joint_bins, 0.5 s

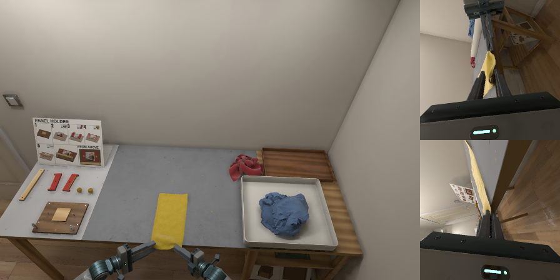R joints 9 43 -41 129 -146 27 -67, 503 -51 8, 57 78 -26, -41 -1 -91, 3. L joints 5 42 -36 132 -143 30 -70, 501 68 21, 60 -76 -26, -41 0 -91, 28. Torso joints 640. Base. Camera -75 -227 1349, 71 3 -70, 5 -100 2

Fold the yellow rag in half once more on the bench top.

128 128 128 128 128 128 128 0 127 128 128 128 128 128 128 56 128 128 128 128
